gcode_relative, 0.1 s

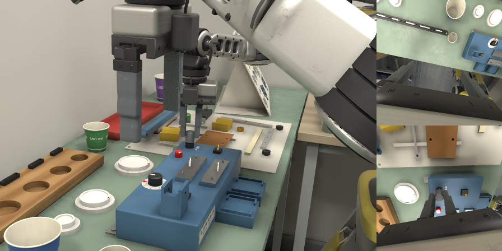R 406 -90 919, 0 1 -100, -98 -20 0, 21. L 302 394 1112, 0 0 -100, 0 -100 0, 110. Base. Camera 122 837 1261, 28 -90 -32, -95 -31 4

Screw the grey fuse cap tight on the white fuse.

T1 G91 G1 X0.0 Y0.0 Z0.0 A0.0 B0.0 C0.0 S18.0
